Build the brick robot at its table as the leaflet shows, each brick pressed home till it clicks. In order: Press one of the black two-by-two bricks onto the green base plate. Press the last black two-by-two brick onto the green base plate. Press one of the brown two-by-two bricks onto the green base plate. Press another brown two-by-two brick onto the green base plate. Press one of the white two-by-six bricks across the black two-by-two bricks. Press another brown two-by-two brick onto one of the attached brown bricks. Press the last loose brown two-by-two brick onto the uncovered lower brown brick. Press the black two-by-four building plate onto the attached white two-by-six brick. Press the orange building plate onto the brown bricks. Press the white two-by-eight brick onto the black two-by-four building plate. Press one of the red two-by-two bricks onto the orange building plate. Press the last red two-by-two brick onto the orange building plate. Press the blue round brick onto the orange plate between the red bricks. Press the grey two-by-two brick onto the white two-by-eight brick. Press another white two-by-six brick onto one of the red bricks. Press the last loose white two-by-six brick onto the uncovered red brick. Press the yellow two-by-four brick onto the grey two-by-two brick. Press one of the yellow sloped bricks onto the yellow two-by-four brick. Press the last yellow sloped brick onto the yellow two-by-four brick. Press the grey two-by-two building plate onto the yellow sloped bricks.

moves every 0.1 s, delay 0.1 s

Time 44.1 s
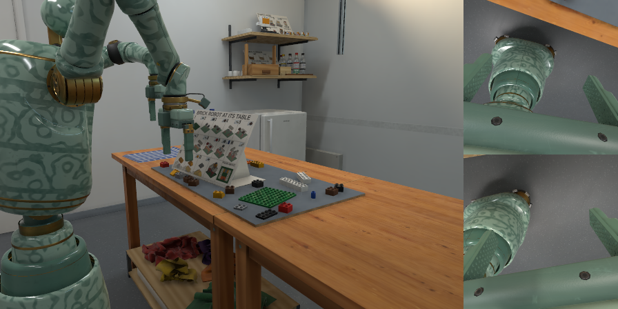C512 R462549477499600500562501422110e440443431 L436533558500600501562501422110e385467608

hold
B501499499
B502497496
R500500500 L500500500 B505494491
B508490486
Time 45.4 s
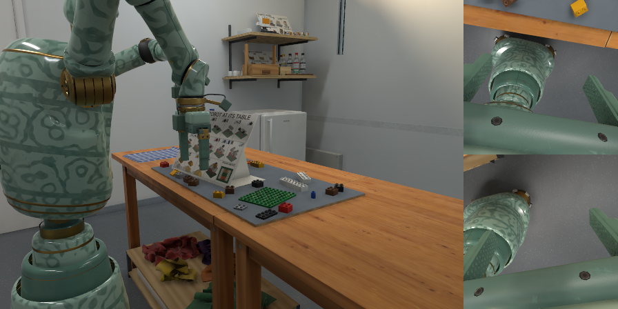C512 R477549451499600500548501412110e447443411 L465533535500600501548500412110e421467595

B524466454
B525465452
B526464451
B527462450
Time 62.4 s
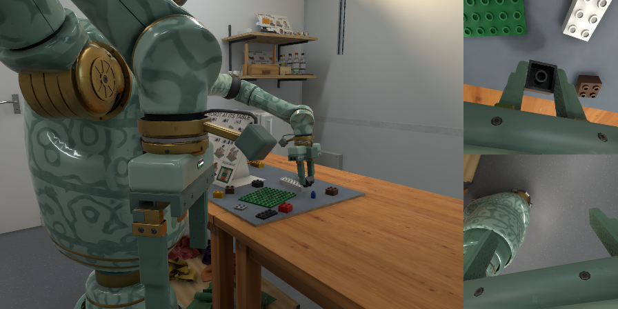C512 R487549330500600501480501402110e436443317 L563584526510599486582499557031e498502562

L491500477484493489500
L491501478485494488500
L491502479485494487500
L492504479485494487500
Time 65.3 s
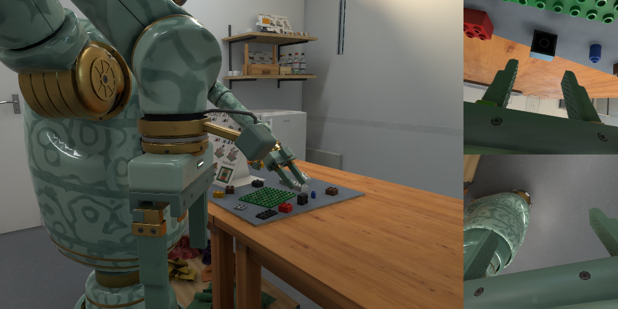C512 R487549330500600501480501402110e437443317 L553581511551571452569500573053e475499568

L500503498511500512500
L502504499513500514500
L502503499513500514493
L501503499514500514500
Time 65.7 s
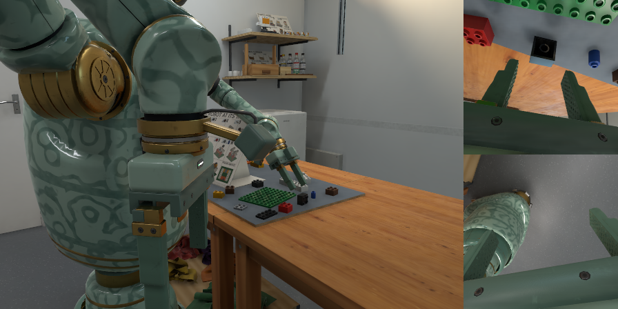C512 R487549330500600501480501402110e436443317 L553582511541582461569500573053e480499568

L501503498514500514500
L501502498513500514500
L500502498513500515500
L500502499514500515500
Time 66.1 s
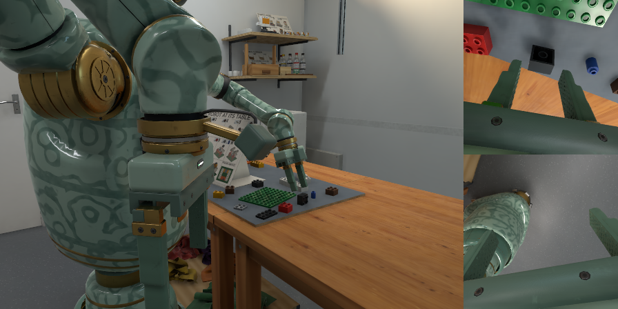C512 R487549330500600501480501402110e437443317 L554584510523595479569500573046e491502565

L501501499514500514500
L500501499513500514500
L500501499513501515500
L500501499513501515500e536501478
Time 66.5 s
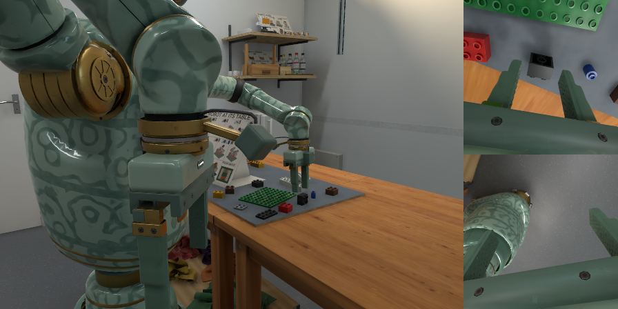C512 R487549330500600501480501402110e437443317 L554584510503600498568500573046e505505559

L501501498514500514500
L501500499514500514500
L500500499513500515500
L501499499513500514500
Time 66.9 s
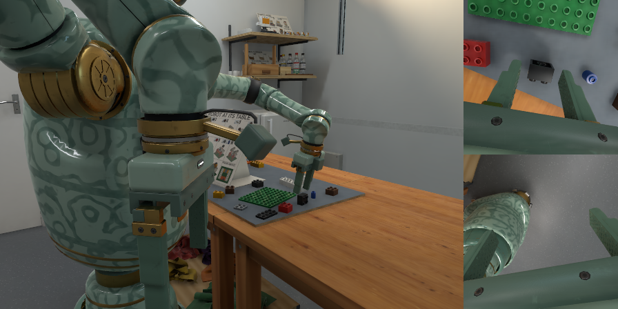C512 R487549330500600501480501402110e437443317 L555585509482597518569500573046e519506550

L501498498513501514500
L500498498513501514500
L501498498514500514500
L501498499514500514500
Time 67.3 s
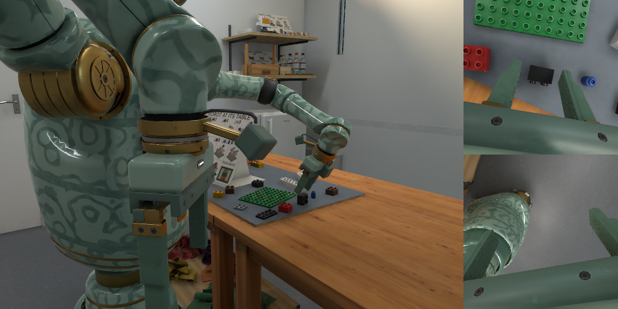C512 R487549330500600501480501402110e437443317 L555584509462586535569500572046e531506537

L501498499512500513500
L501498499508500508500
hold
hold
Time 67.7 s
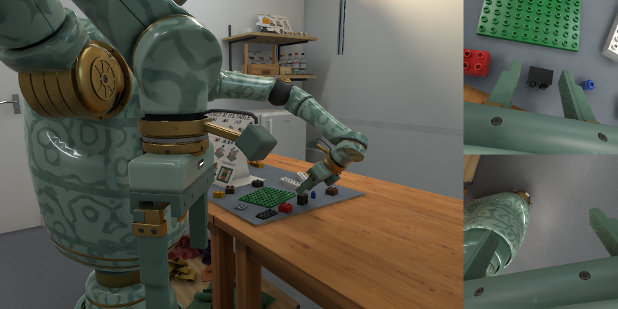C512 R487550330500600501480501402110e437443317 L556583508448570549568500573046e539506523

hold
hold
L498501502
L497502503499500500500
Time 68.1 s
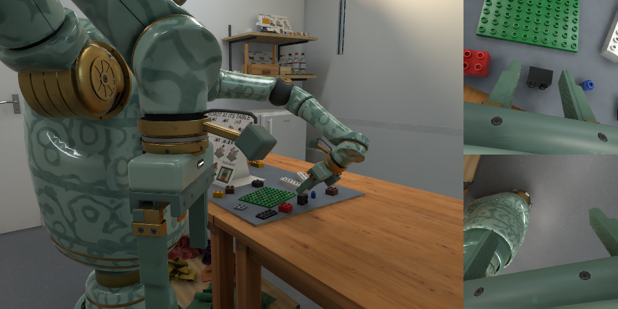C512 R487549330500600501480501402110e437443317 L556583508448570549569499573046e539506523

L497502504
L498503503
L499511502
L499519501
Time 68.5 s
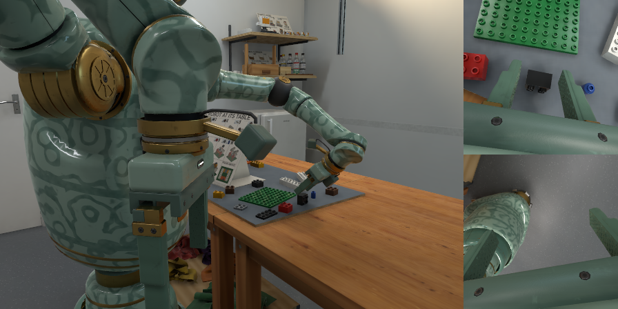C512 R487549330500600501480501402110e437443317 L555584510448570549569500573046e538507524

L499517500
L500510500
L500504500
hold
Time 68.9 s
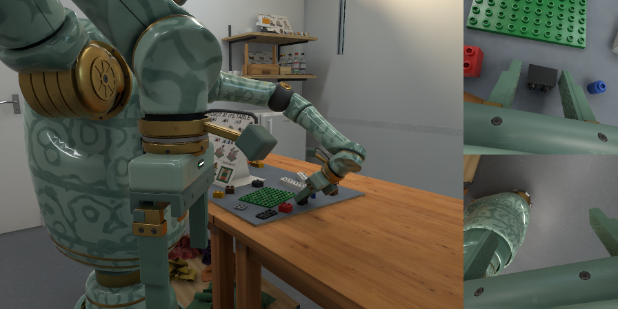C512 R487549330500600501480501402110e437443317 L555591510448570549569500573046e538511523

hold
L500500500500500500484
hold
hold
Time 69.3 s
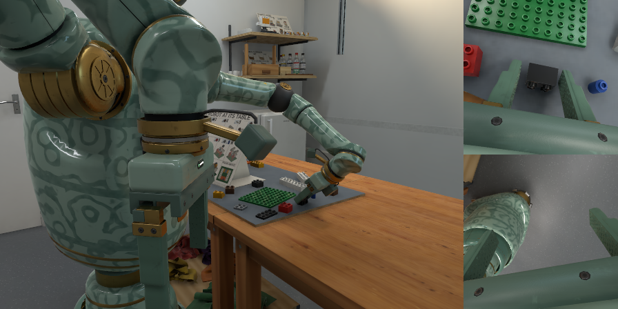C512 R487549330500600501480501402110e437443317 L555591510448570549569500573038e538511522

hold
L499499500499500500490
L499499500500500500490
L500499500500500500490
